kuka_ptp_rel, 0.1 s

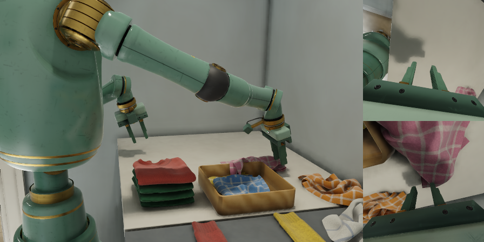R joints 64 28 -65 44 77 -73 60, 642 -343 847, 29 -6 -96, 40 92 6, 34. L joints 14 14 -49 123 50 -131 -14, 344 68 870, 33 -3 -94, 86 -39 32, 36. Torso joints 380. Base. Camera -233 -977 1222, 58 78 -24, 81 -59 1

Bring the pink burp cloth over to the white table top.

R: PTP_REL {A1 -0.02, A2 -0.25, A3 0.01, A4 -0.50, A5 -0.08, A6 0.27, A7 -0.31}
